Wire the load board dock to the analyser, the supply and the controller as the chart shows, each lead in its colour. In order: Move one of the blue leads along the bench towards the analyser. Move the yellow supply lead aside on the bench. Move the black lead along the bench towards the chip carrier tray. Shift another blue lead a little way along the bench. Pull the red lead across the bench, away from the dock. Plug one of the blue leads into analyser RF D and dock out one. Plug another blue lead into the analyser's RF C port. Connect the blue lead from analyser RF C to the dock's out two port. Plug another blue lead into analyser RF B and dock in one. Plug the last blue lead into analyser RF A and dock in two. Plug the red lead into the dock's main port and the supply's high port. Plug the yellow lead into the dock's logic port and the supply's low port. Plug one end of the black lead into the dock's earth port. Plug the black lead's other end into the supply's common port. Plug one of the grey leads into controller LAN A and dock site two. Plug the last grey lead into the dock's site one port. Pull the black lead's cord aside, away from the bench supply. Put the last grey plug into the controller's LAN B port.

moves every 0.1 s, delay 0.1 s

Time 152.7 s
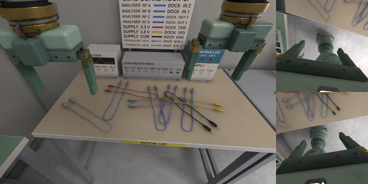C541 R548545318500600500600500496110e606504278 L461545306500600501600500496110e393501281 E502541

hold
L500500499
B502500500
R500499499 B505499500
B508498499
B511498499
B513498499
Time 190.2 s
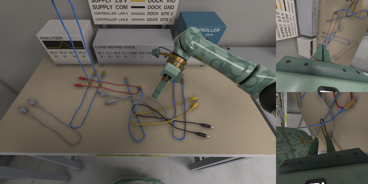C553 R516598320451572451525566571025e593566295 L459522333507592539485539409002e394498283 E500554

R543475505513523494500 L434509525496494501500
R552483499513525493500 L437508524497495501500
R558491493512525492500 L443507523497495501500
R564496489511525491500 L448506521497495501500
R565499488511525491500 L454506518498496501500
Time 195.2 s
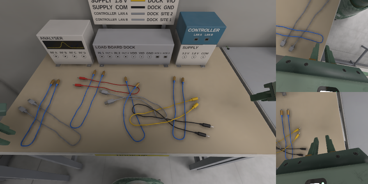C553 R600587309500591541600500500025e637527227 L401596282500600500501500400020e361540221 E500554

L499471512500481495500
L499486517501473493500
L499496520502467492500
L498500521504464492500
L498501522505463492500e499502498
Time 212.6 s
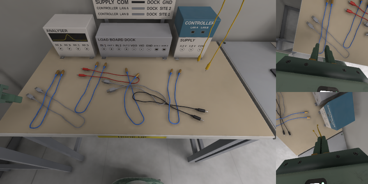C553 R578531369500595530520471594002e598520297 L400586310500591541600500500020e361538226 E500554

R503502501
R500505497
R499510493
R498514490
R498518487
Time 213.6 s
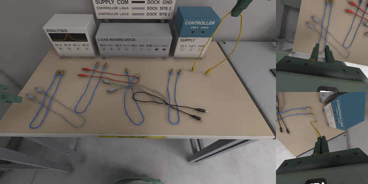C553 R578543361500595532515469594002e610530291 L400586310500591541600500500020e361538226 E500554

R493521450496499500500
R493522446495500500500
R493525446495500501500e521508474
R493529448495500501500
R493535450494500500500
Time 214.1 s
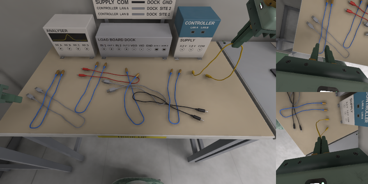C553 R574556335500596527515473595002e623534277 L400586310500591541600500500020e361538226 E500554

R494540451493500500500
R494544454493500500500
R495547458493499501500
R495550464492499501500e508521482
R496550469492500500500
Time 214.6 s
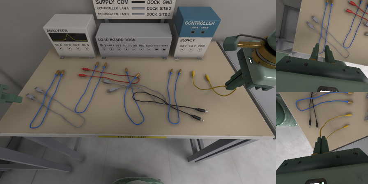C553 R571576312500598518515482597002e630541264 L400586310500591541600500500020e361538226 E500554

R496549475493500500500
R497545480494500500500
R498541485495500500500
R499535490496500500500
R499527494497500500500
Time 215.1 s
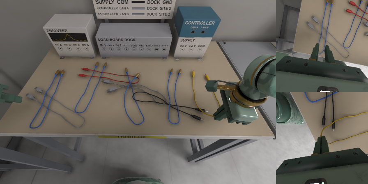C553 R569603298500600505515495599002e631551260 L400586310500591541600500500020e361538226 E500554

R500521496498500500500
R500514498498500500500
R500508499499500500518
R500504499
hold
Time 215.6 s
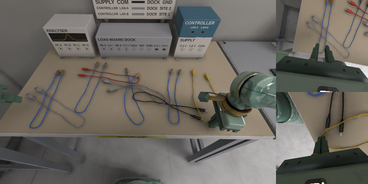C553 R569613297499600500515500599011e630555259 L400586310500591541600500500020e361538226 E500554

hold
R500498500
R500494500
R500488500
R500475501
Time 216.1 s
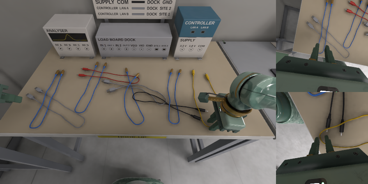C553 R569613296499600500514500599020e630555259 L400586310500591541600500500020e361538226 E500554

R500463500
R500453500
R500450500
R500458500
R500472500
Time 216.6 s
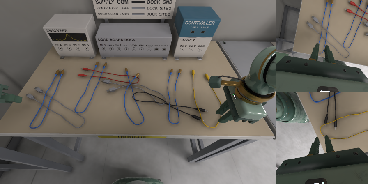C553 R569593297499600501515499599020e631546261 L400586310500591541600500500020e361538226 E500554

R500486500
hold
R500499500
hold
R499500500
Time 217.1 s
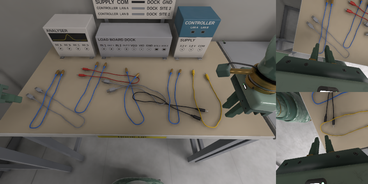C553 R569586297499600501515500599020e631543262 L400586310500591541600500500020e361538226 E500554

R494501503500499500500
R486502508500498500497
R473504515500496500500
R461507521500494500500
R450509526500493500500
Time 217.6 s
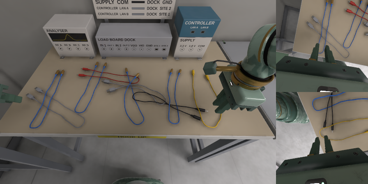C553 R561587301499600500510500599017e627545270 L400586310500591541600500500020e361538226 E500554

R444509530500492500500
R441510532501491500500e445515547
R440510531501491500500e442516540
R439510532501491500500e440515534
R440510532501491501500e439513526
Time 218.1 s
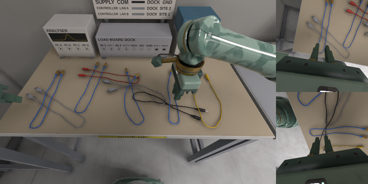C553 R531593318501600499495501600017e601552295 L400586310500591541600500500020e361538226 E500554

R442511531501491501500e440514519
R446513528501492501500e442515513
R455519523501494501500e450518506
R464524519501495501500
R477527512
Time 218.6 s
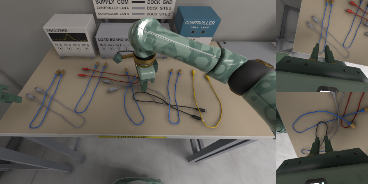C553 R506599332501600499482502598017e571558305 L400586310500591541600500500020e361538226 E500554

R487527507
R494521504
R497514502
R499507501
hold
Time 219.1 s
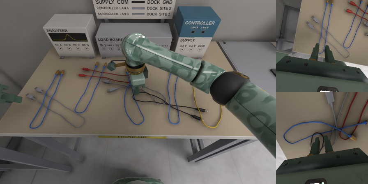C553 R499611336500600499480501598017e561566303 L400586310500591541600500500020e361538226 E500554

hold
hold
R502501500
R504503500
R505504500
R504504500501500500500
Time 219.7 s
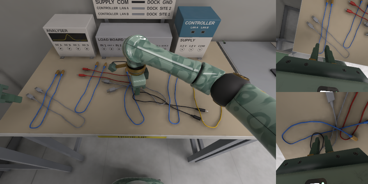C553 R500612336500600500480500598017e562567303 L400586310500591541600500500020e361538226 E500554

R503504500
R501504500
R500504500
R500504499
R500504499
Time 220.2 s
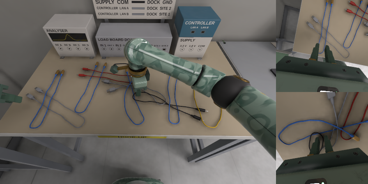C553 R500614337500600500480500598017e563569302 L400586310500591541600500500020e361538226 E500554

R500503500
R500503500
R500504500
R500504499
R500500499
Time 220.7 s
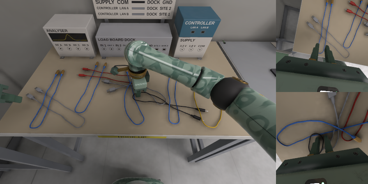C553 R500616337500600501480499598017e563570302 L400586310500591541600500500020e361538226 E500554

hold
hold
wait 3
R501499500
R501499500500500500483
R500499500
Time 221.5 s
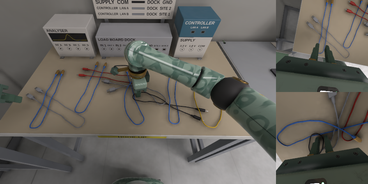C553 R501616336500600500480500598017e563570301 L400586310500591541600500500020e361538226 E500554

hold
hold
hold
hold
R500496500
R501492499
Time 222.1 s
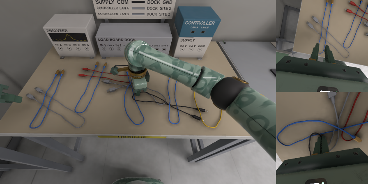C553 R500616336500600500480500598002e563570301 L400586310500591541600500500020e361538226 E500554

R503486498
R506479497501500500500
R510469495503500500500
R514461493504500499500
R516453492504500499500
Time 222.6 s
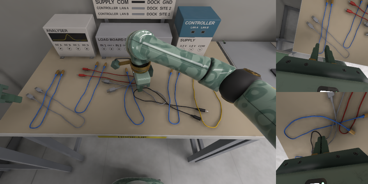C553 R503605335500600504480496598002e567564303 L400586310500591541600500500020e361538225 E500554

R517447492505500500500
R516444492506500500500e519459505
R514441492506499499500e515455504
R513439493506499499500e513452502
R513439494506500500500e514450498
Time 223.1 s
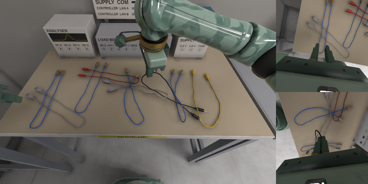C553 R511580331500599514479486597002e577545307 L400586310500591541600500500020e361538226 E500553

R512443495506500500500e512453495
R510447495506500500500e508459494
R507456497504500500500
R504464500503500500500
R502472503502500500500
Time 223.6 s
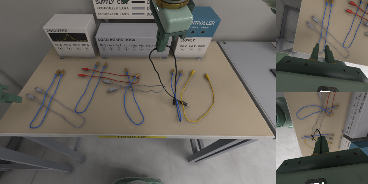C553 R516550328500597525479476595002e583522304 L400586310500591541600500500020e361538226 E500554

R500476504502500500500
R499479504502500499500
R499479503502500499500
R499480503502500500500e498481494
R500479503
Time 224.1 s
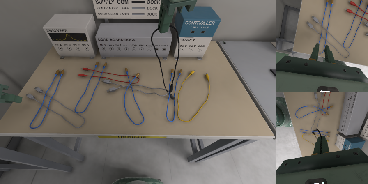C553 R516538330501596528479473594002e582512302 L400586310500591541600500500020e361538226 E500554

R500480504502500500500
R499480504
R499482503502500500500
R500485502
R500489502
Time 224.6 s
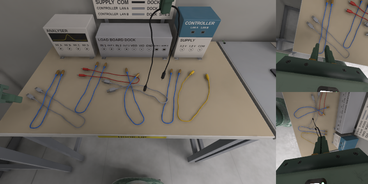C553 R516528332500595531479470593002e580504300 L400587310500591541600500500020e361538226 E500554

R500493501
R500496501
R500498500
hold
R500500499
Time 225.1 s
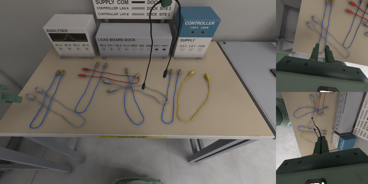C553 R516526333500595531479470593002e579502299 L400587310500591541600500500020e361538226 E500554

hold
hold
hold
hold
hold
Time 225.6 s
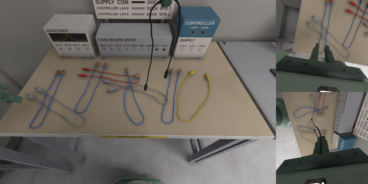C553 R516526333500595531479470593002e579502299 L400587310500591541600500500020e361538226 E500554

hold
hold
hold
hold
hold
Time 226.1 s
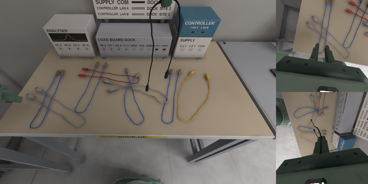C553 R516526333500595531479470593002e579502299 L400587310500591541600500500020e361538226 E500554

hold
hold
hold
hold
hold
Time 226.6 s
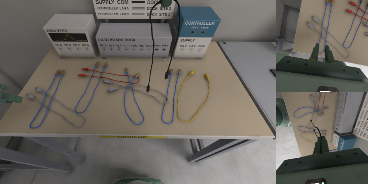C553 R516526333500595531479470593002e579502299 L400587310500591541600500500020e361538226 E500554

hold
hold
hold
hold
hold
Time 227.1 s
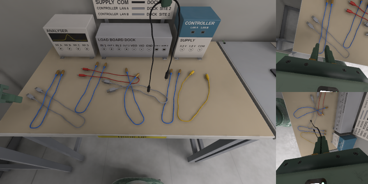C553 R516526333500595531479470593002e579502299 L400587310500591541600500500020e361538226 E500554

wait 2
R503499501
R507499503
R513500506500501501500
R517500508
R523500511500502500500e516501495
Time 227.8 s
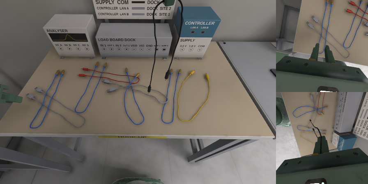C553 R518526334500595531479470593002e581503299 L400587310500591541600500500020e361538226 E500554

R528500514500502500500
R534499516500503501500
R539500519500503501500
R544500522500503501500
R549499525501503501500
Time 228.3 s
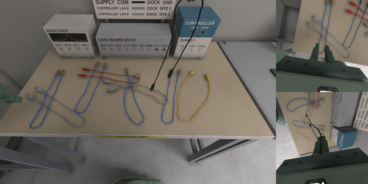C553 R532526340500595531483470594002e591506296 L400587310500591541600500500020e361538226 E500554

R554499527501504501500
R559500529500504501500
R559500530500504501500e513517498
R559500530501505501500
R555500528501505501500
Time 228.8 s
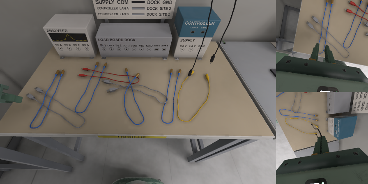C553 R563526356500595531490469595002e601514293 L400586310500591541600500500020e361538226 E500554

R552500526501504501500
R546500523501503500500
R541499521501503500500
R534499518501503500500
R528499515501502500500
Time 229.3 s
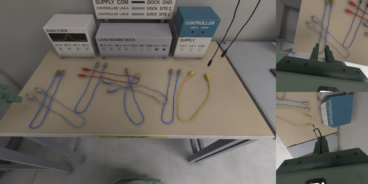C553 R590526369500595531498469595001e600517295 L400586310500591541600500500020e361538226 E500554

R524499512501502500500
R519499510
R512498508501501499500
R507498505
R503500501
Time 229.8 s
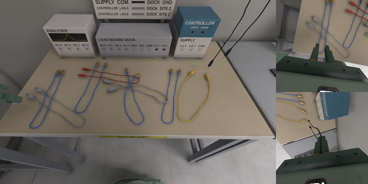C553 R602526375500595531500469595002e594513297 L400586310500591541600500500020e361538226 E500554

R501504498
R500510495
R500515493
R500519491
R500522489500500501500
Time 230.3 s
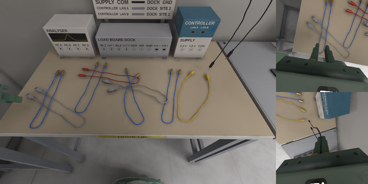C553 R603530374501595532500468595002e599518296 L400586310500591541600500500020e361538226 E500554

R500523487
R500524485
R500524479499500500500
R500523471498500500500
R500522461498500501500
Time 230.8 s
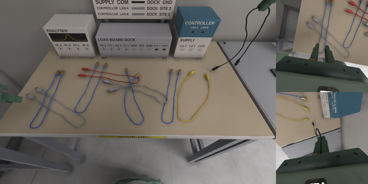C553 R603542366501595532501468595001e612530289 L400586310500591541600500500020e361538226 E500554

R501521454497500501500
R501521449496500501500
R500523446496500501500
R500526446495500501500
R501530448494500501500
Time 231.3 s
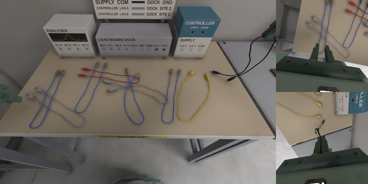C553 R602555343501596529501471596001e628536269 L400586310500591541600500500020e361538226 E500554

R501535451494500501500e517508457
R501540454494500501500
R501544457493500500500
R501546460493500500500
R500549465493500501500
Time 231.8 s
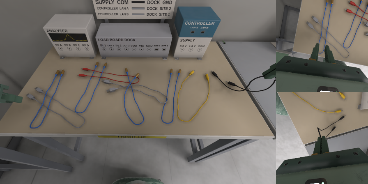C553 R602574318501598519501481598001e636538247 L400587310500591541600500500020e361538226 E500554

R500550470492499501500
R501547476493499500500
R501544481494500500500
R500538487495500500500
R499533491495500500500
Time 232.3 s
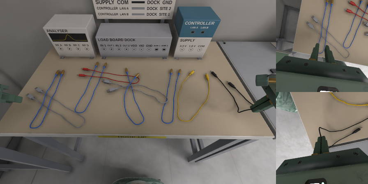C553 R602597304500600508500492600001e638537238 L400587310500591541600500500020e361538226 E500554

R500526494
R500520496498500500500
R500513498
R500509499499500500518
hold
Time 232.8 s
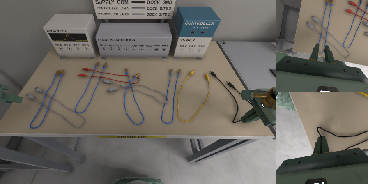C553 R602612301500600502500498600002e637540240 L400587310500591541600500500020e361538226 E500554

R500501500
hold
R500499500
R500494500
R500487500
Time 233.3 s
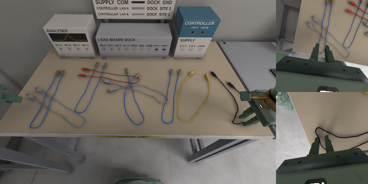C553 R602614301500600501501499600020e637541240 L400587310500591541600500500020e361538226 E500554

R500475500
R500463500
R500454500
R500451500
R500459501
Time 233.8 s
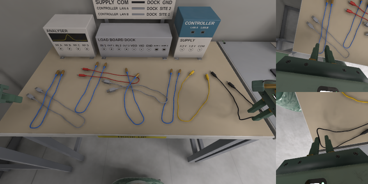C553 R602601301500600501501499600020e638537238 L400587310500591541600500500020e361538226 E500554

R500471501
R500486500
hold
hold
hold
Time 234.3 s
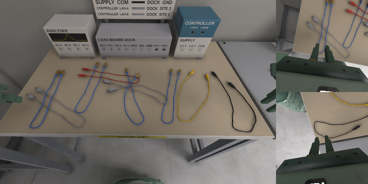C553 R602586301500600501501499600020e638536238 L400587310500591541600500500020e361538226 E500554

hold
R500499500
hold
hold
R493501499
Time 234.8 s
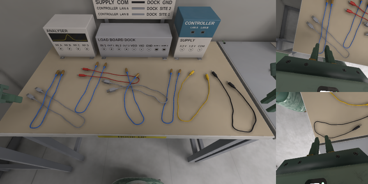C553 R602586301500600501501499600020e638536238 L400587310500591541600500500020e361538226 E500554

R484502499
R471503499500499500500
R459504499
R446506498500499500500e491518539
R439507498499498500500e485519550
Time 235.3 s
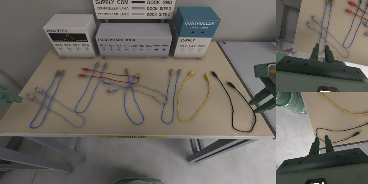C553 R591587301500600501500499600020e637540245 L400587310500591541600500500020e361538226 E500554

R435506498
R434507498500498500500
R434507497
R434507497500498501500
R434507497
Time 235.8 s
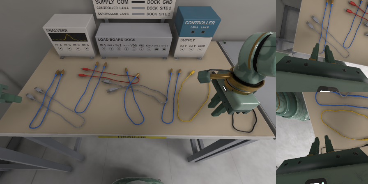C553 R561591300501600500497500600020e623549275 L400586310500591541600500500020e361538226 E500554

R434507497500499501500e444509548
R434507497500499501500e439509542
R435507497500498501500e437508535
R438509497e439509527
R442512498500499501500e443511518
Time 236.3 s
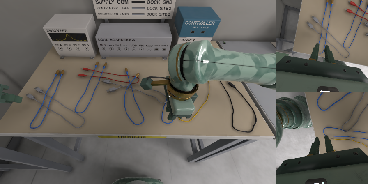C553 R523595299501600500494500600020e594553300 L400586310500591541600500500020e361538226 E500554

R452518498500499501500e454517509
R463523498e464522501
R476526499
R486526500
R493521500
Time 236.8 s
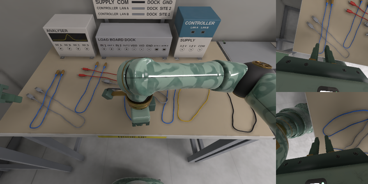C553 R501605298501600500492500600020e571561304 L400586310500591541600500500020e361538226 E500554

R497513500
R499506500
hold
hold
hold
